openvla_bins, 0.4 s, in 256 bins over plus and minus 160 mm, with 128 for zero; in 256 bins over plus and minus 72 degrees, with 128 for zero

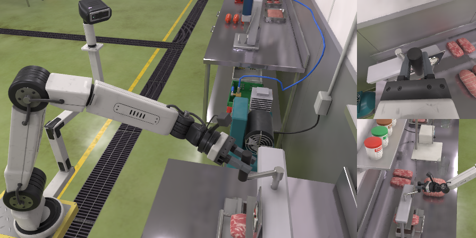R 167 106 689, 85 48 -21, -48 53 -70, 24. Camera 1772, 0 -80 -60

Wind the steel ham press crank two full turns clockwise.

128 112 149 128 128 128 2
